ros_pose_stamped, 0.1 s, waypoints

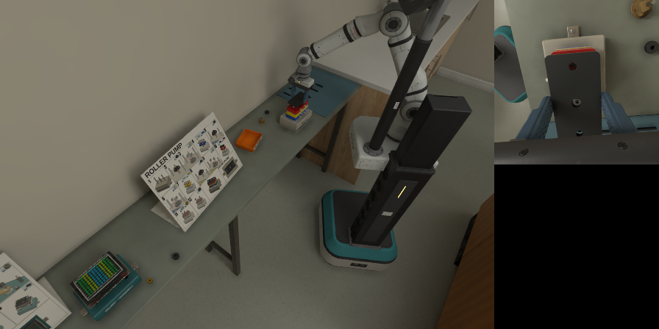R 180 501 1035, 0 0 -100, 53 85 0, 60. Base. Camera -1085 603 1947, 65 8 -75, 13 -99 0
pose: {position: {x: 0.1797, y: 0.5010, z: 1.0353}, orientation: {x: 0.277, y: 0.961, z: 0.000, w: 0.000}}
gripper: {position: 0.0596}
base: {forward: 0.0000, left: 0.0000, turn_left: 0.000}

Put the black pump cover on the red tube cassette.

pose: {position: {x: 0.1795, y: 0.5009, z: 1.0317}, orientation: {x: 0.277, y: 0.961, z: 0.000, w: 0.000}}
gripper: {position: 0.0464}
base: {forward: -0.0004, left: 0.0000, turn_left: -0.001}
